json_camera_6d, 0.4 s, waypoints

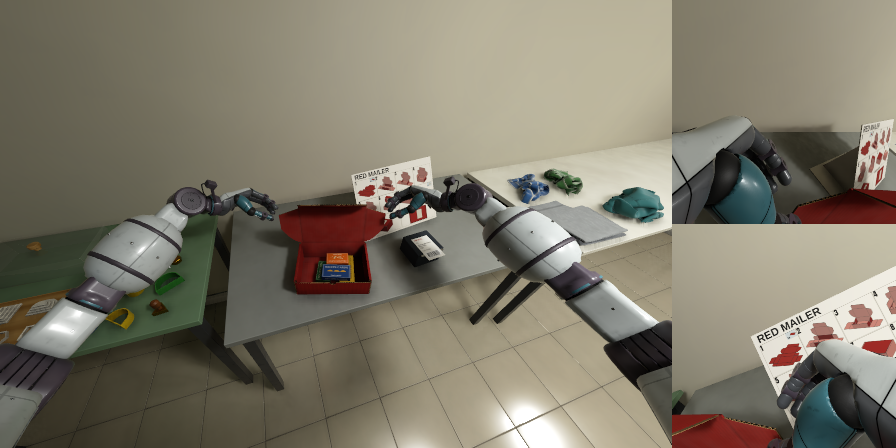R 203 -50 803, -81 47 34, -2 -61 79, 37, tips 21 29 153, 29 87 154, 6 87 154. L -234 -43 800, 82 45 36, 2 60 -80, 35, tips 22 -30 153, 30 -86 155, 6 -86 154. Base. Head 0 42. Camera 1517, 0 -74 -67
{"right": {"position": [0.203, -0.050, 0.803], "rotation": [-0.580, -0.641, -0.503, -0.018, -0.607, 0.794], "gripper": 0.037, "thumb": [0.021, 0.029, 0.153], "index": [0.029, 0.087, 0.154], "middle": [0.006, 0.087, 0.154]}, "left": {"position": [-0.234, -0.043, 0.800], "rotation": [0.573, -0.662, -0.483, 0.023, 0.602, -0.798], "gripper": 0.035, "thumb": [0.022, -0.030, 0.153], "index": [0.030, -0.086, 0.155], "middle": [0.006, -0.086, 0.154]}, "base": [0.000, 0.000, 0.000], "head": [-0.002, 0.735]}

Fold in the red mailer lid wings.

{"right": {"position": [0.182, -0.035, 0.816], "rotation": [-0.577, -0.646, -0.499, -0.020, -0.600, 0.800], "gripper": 0.037, "thumb": [0.021, 0.029, 0.153], "index": [0.029, 0.087, 0.154], "middle": [0.005, 0.087, 0.154]}, "left": {"position": [-0.212, -0.029, 0.810], "rotation": [0.573, -0.662, -0.483, 0.024, 0.602, -0.798], "gripper": 0.035, "thumb": [0.022, -0.030, 0.153], "index": [0.030, -0.086, 0.154], "middle": [0.006, -0.086, 0.154]}, "base": [0.000, 0.000, 0.000], "head": [-0.002, 0.735]}
